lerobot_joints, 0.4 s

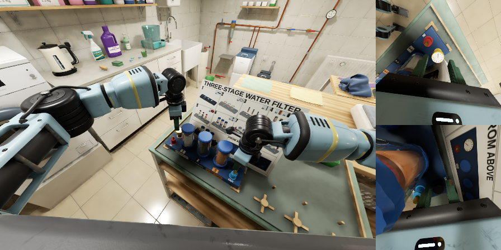R joints 99 46 -95 117 -101 82 21, 414 -189 913, 0 0 -100, 78 -62 0, 34. L joints 106 16 -90 71 89 -89 154, 566 78 985, 0 0 -100, 99 14 0, 49. Torso joints 470. Base. Head 3 45. Camera 152 4 1392, 71 4 -71, 5 -100 0
{"right_j1.pos": 99.3, "right_j2.pos": 45.6, "right_j3.pos": -95.4, "right_j4.pos": 116.5, "right_j5.pos": -101.2, "right_j6.pos": 82.4, "right_j7.pos": 20.6, "right_grip.pos": 31, "left_j1.pos": 106.5, "left_j2.pos": 15.8, "left_j3.pos": -90.3, "left_j4.pos": 71.4, "left_j5.pos": 88.7, "left_j6.pos": -88.8, "left_j7.pos": 153.8, "left_grip.pos": 45, "t1.pos": 469.9, "forward.pos": 0.0, "left.pos": 0.0, "turn_left.pos": 0.0, "pan.pos": 3.0, "tilt.pos": 44.9}

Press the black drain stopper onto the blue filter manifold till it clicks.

{"right_j1.pos": 102.6, "right_j2.pos": 47.3, "right_j3.pos": -92.7, "right_j4.pos": 119.9, "right_j5.pos": -96.9, "right_j6.pos": 86.1, "right_j7.pos": 21.4, "right_grip.pos": 31, "left_j1.pos": 108.6, "left_j2.pos": 20.7, "left_j3.pos": -88.7, "left_j4.pos": 75.8, "left_j5.pos": 90.1, "left_j6.pos": -91.6, "left_j7.pos": 153.3, "left_grip.pos": 53, "t1.pos": 469.9, "forward.pos": 0.0, "left.pos": 0.0, "turn_left.pos": 0.0, "pan.pos": 3.0, "tilt.pos": 44.9}
